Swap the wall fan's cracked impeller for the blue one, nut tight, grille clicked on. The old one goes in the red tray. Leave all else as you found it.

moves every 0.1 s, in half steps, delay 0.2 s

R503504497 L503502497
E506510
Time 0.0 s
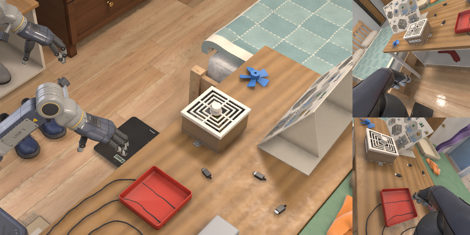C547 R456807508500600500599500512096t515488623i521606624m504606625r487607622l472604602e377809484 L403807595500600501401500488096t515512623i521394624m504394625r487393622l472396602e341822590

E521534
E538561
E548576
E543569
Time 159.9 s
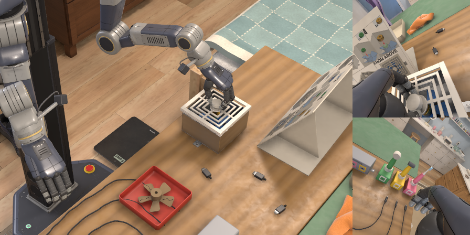C547 R433790463500600500562500421062t514508625i521585625m504586625r488586622l472588609e402806515 L539834579499600497409501542024t515473624i524433625m506435625r490457556l478459551e450810625

hold
hold
L497502497
L497504497
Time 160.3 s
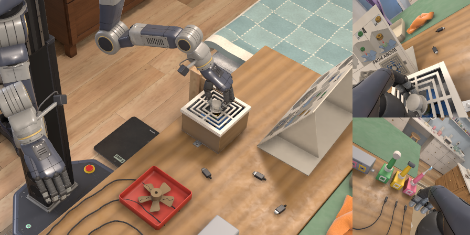C547 R433790463500600500561500421062t514508625i521585625m504586625r488586622l472588609e402806515 L540835579500600497409501542024t515473624i524433625m506435625r490457556l478459551e450810625

L497506497
L495506497
L495506497
L497506497
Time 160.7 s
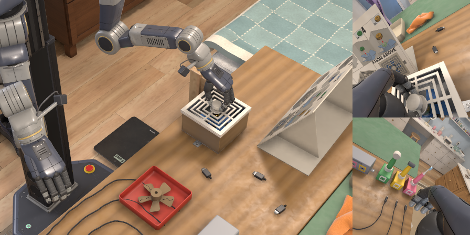C547 R433790463500600500562500421062t514508625i521585625m504586625r488586622l472588609e402806515 L540835579500600497409501542024t515473624i524433625m506435625r490457556l478459551e450810625

L497508497
L497508497
hold
hold
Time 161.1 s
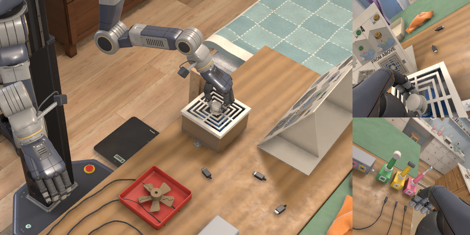C547 R433790463500600500562500421062t514508625i521585625m504586625r488586622l472588609e402806515 L540837579500600497409501542024t515473624i524433625m506435625r490457556l478459551e449810625

hold
L497506497
L497510497
L497510497
L497512497
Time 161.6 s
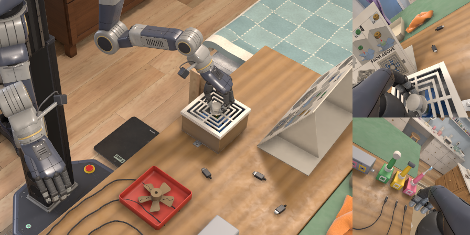C547 R433790463500600500562500421062t514508625i521585625m504586625r488586622l472588609e402806515 L540837579500600497409501542024t515473624i524433625m506435625r490457556l478459551e449810625

hold
hold
L497506497
L495502497
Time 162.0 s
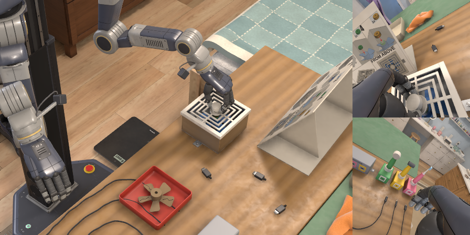C547 R433790463500600500561500421062t514508625i521585625m504586625r488586622l472588609e402806515 L540838579500600497409502542024t515473624i524434625m506436625r490457556l478459551e449810625

L497500497
L497498497
hold
hold
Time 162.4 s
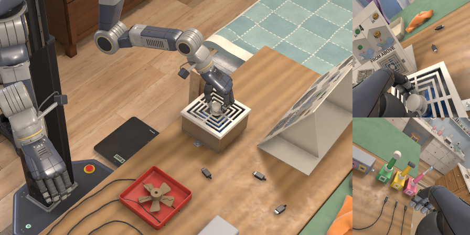C547 R433790463500600500562500421062t514508625i521585625m504586625r488586622l472588609e402806515 L540838579499600497409501542024t515473624i524434625m506436625r490457556l478459551e449810625

Lt501487497i499507498m500505498
Lt500501500i500501500m500501500
Lt500501500i500498500m500499500
L495494497t500502500i500497500m500497500
L495468497t500503500i500496500m500496500
L493440498t500507500i500493500m500492500r500501502l500501502
L485420505t500514500i500486500m500484500r500503503l500501504
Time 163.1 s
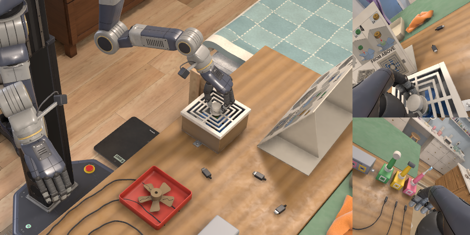C547 R433790463500600500562500421062t514508625i521585625m504586625r488586622l472588609e402806515 L540837579500600497409501542028t515476624i524431626m506434625r490457556l478459551e449810625

L472410510t500516500i500484500m500482500r500502506l500501503
L452416522r500501504l501502503
L436426531l501502503
L426438538r500500502l501501503
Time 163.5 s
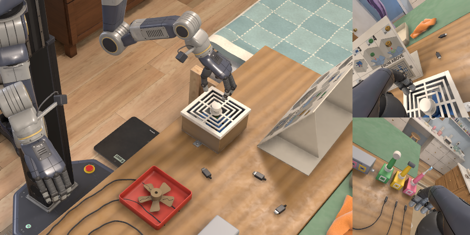C547 R433790463500600500561500421062t514508625i521585625m504586625r488586622l472588609e402806515 L537820581500600496409502542056t515488625i524417626m506418625r490460560l478460555e454810624

L424448539
L432460530r500500502l500500502
L448472522r500500502
L471488508r500500502
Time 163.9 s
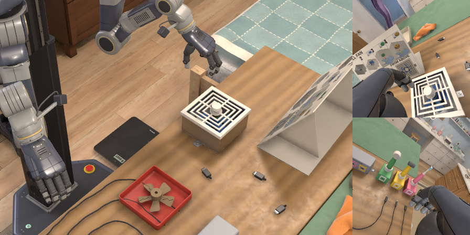C547 R433790463500600500562500421062t514508625i521585625m504586625r488586622l472588609e402806515 L523805589500600496409502542067t515494624i524412626m506412625r490460563l479461558e450810625

Ll500499501
hold
L496502495
hold
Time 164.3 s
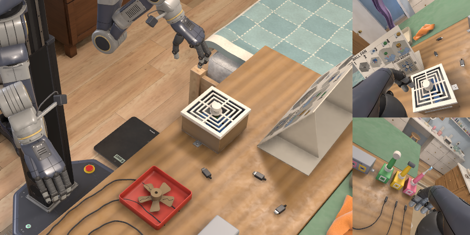C547 R433790463500600500561500421062t514508625i521585625m504586625r488586622l472588609e402806515 L516801593500600496409502542068t515495624i524412626m506412625r490460565l479461559e447810625

hold
hold
hold
hold
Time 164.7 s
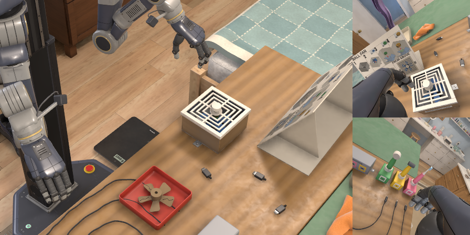C547 R433790463500600500562500421062t514508625i521585625m504586625r488586622l472588609e402806515 L516801593500600496409501542068t515494624i524412626m506412625r490460566l479461560e448810625

hold
hold
hold
hold
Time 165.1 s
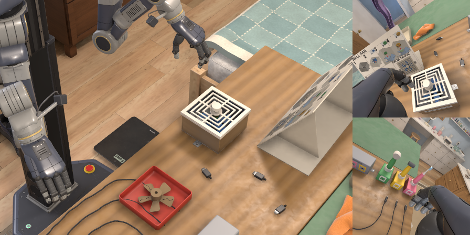C547 R433790463500600500562500421062t514508625i521585625m504586625r488586622l472588609e402806515 L516801593500600496409501542068t515494624i524412626m506412625r490460566l479461560e448810625

hold
hold
hold
hold
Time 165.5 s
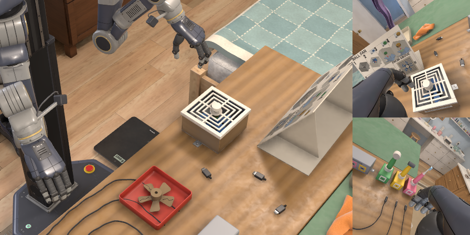C547 R433790463500600500562500421062t514508625i521585625m504586625r488586622l472588609e402806515 L516801593500600496409501542068t515494624i524412626m506412625r490460566l479461560e448810625

done
